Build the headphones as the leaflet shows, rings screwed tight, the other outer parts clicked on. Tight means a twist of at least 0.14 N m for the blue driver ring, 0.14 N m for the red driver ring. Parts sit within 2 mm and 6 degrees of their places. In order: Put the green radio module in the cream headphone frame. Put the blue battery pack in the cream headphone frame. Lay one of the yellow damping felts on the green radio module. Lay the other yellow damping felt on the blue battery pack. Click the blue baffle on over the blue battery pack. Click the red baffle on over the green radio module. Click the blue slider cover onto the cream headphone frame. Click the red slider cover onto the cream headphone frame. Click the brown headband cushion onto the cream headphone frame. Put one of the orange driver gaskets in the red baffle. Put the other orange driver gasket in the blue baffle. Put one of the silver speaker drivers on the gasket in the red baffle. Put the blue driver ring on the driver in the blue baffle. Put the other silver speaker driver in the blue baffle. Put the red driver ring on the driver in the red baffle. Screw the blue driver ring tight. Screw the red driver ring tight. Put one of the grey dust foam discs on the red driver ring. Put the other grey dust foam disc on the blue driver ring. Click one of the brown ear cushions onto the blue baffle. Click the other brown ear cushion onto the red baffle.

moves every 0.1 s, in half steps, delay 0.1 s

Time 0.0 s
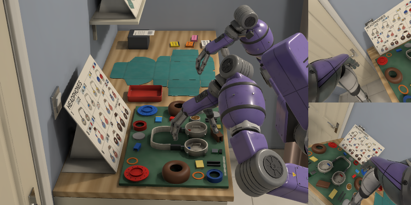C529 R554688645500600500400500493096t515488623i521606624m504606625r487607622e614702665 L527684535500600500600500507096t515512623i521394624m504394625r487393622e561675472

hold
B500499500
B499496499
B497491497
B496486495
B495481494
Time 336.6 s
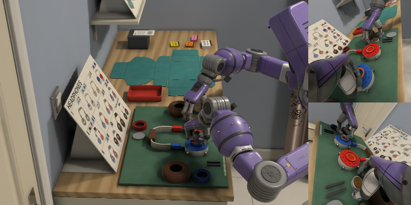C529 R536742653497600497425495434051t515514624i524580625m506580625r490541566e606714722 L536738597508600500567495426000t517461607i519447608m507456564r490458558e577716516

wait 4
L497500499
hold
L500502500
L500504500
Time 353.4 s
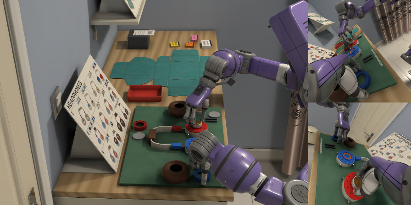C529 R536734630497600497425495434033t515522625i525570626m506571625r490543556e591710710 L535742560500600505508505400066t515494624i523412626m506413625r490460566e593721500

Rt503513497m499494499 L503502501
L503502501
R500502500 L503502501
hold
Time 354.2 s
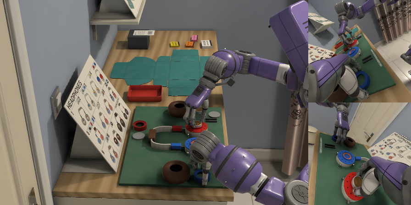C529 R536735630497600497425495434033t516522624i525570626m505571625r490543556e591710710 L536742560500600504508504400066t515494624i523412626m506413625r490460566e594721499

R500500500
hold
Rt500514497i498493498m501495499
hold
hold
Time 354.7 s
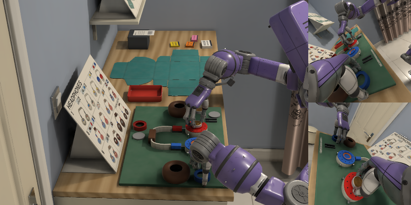C529 R536735630497600497425495434033t516522624i524570626m506571625r490543556e591710710 L536742560500600504508505400066t515494624i523412626m506413625r490460566e594721499

hold
Rt501512498
Rt500505499i500497499m500498499
Rt500499500i500501500m500501500
hold
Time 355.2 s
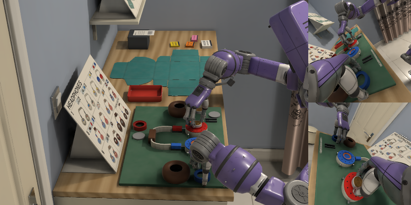C529 R536735630497600497425495434034t515521624i524570625m506571625r490543556e591710710 L536742560500600504508505400066t515494624i523412626m506413625r490460566e594721499

Rt500499500i500502500m500502500
Rt500498500i500502500m500502500
Rt500496500i500504500m500504500
Rt500492500i500509500m500508500r500498504
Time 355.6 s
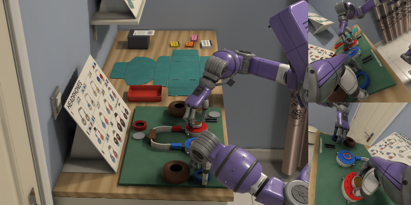C529 R536735630497600497425495434038t515519624i524572625m506573625r490543556e591710710 L536742560500600504508505400066t515494624i523412626m506413625r490460566e594721499

Rt500494500i500507500m500506500r500499505
Rr500499505
Rr500499506
hold
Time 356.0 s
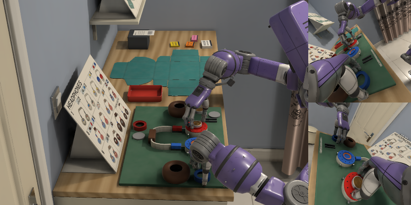C529 R536735630497600497425495434052t515513624i524580625m506580626r490542561e591710710 L536742560500600505508505400066t515494624i523412626m506413625r490460566e594721499

Rr500499504
hold
hold
Rt500501500
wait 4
R500486500 Lt500496500i500503500m500504500
R501472502 Lt500495500i500504500m500505500
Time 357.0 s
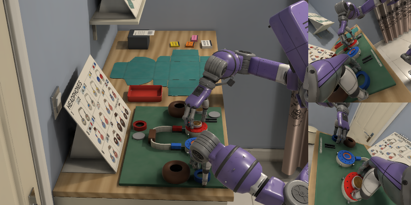C529 R536735630497600497425495434051t515513624i524580625m506580626r490541566e591710710 L536742560500600504508505400066t515494624i523412626m506413625r490460566e594721499

R502468512500494500500 Lt500495500i500504500m500505500
R504474526500488500500 Lt500496500i500504500m500505500
R505484540500484500500 Lt500496500i500504500m500505500
R506494549500480500500 Lt500496500i500505500m500505500
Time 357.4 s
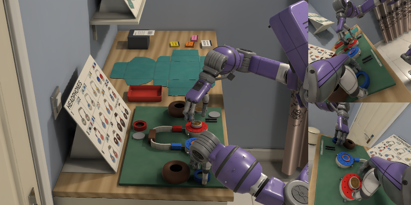C529 R536729632497600497427495431051t515513624i524580625m506580626r490541566e592708711 L536742560500600505508505400056t515489624i523417626m506418625r490460566e594721499

R508502554500478500500 Lt500496500i500505500m500505500
R510504560500476500500 Lt500501500i500505500m500499500
R508502561500476500500 Li500505500m500499500
R506502563499476498500 Lt500497500i500501500m500502500
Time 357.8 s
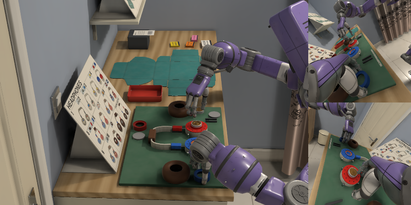C529 R538729643497600496439495421051t515513624i524580625m506580626r490541566e598710717 L536742560500600505508505400050t515487625i524422626m506422625r490460566e594721499

R506504561499476498500 Lt501489499i500503499m500505499r500500498
R505506559500476500500e525500517 Lt501483498i500505499m500508498r500500497
R504514556502478499500 Li499506499
R504522551502480499500 Lt501484498i499508499m500508498r500500497
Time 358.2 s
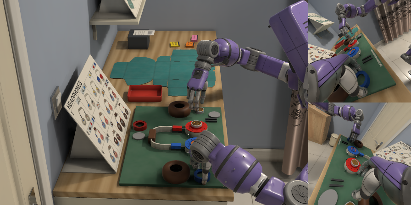C529 R540730656498600495454495412051t515513624i524580625m506580626r490541566e604711721 L536742560500600505508505400048t515486624i524423625m506423625r490460565e594721499

R506530544500482500500 Lt501485498r500500497
R505528540500484500500
R505524534500488500500 Lr500500497
R506518523500490500500
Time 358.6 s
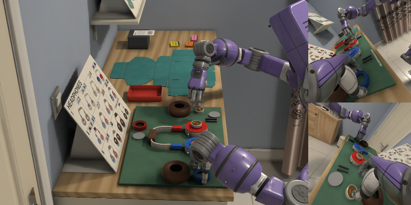C529 R541735666498600495466495406051t515513624i524580625m506580626r490541566e608713724 L536742560500600505508505400048t515485624i524423625m506423625r490460561e594720499

R504512511 Lr500499497
R501504504
hold
Lr500499498
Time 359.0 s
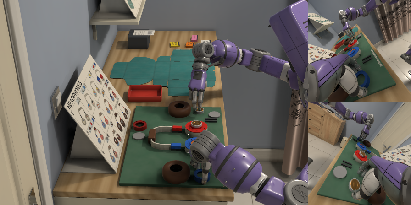C529 R542737669498600495470495405051t515513624i524580625m506580626r490541566e609714724 L536742560500600505508505400048t515485624i524423625m506423625r490459558e594720499

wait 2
R500502500 L500498500r500499499
R500508500 L500492500
R501512502 L500488500
R501512502 L500486500
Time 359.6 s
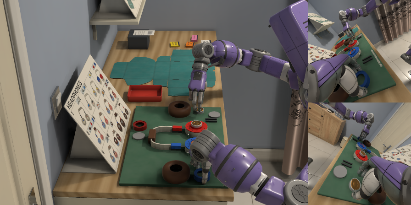C529 R542738669498600495470495405051t515513624i524580625m506580626r490541566e609715724 L536741560500600505508505400048t515485624i524423625m506423625r490457556e594720499

R501512502 L500488500
R501512502 L500488500
R501512502 L500488500
R501512502 L500488500
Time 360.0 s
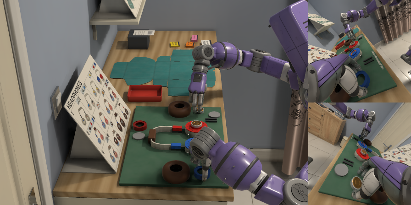C529 R542741670498600495470495405051t515513624i524580625m506580626r490541566e610715725 L536739560500600504508504400048t515485624i524423625m506423625r490457556e593719500

R500510500 L500490500
R500506500
hold
hold
